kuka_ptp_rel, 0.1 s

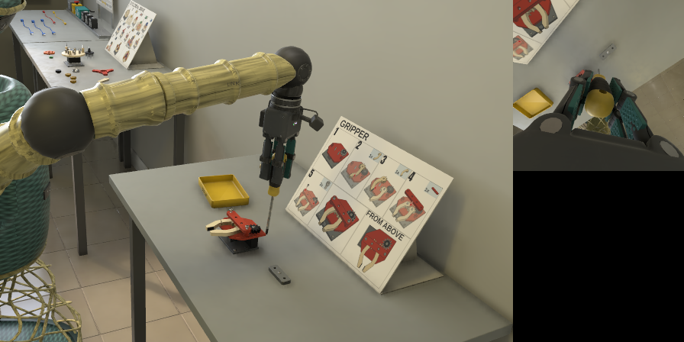R joints 134 40 59 85 -57 -95 -110, 775 -271 243, -5 -1 -100, -55 -84 3, 31. Torso joints 405. Base. Camera 626 -1440 769, 8 91 -41, 100 -6 7

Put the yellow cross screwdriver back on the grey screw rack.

PTP_REL {A1 -0.36, A2 -0.24, A3 -1.80, A4 -1.94, A5 0.00, A6 0.43, A7 6.31}
GRIP(1.0)
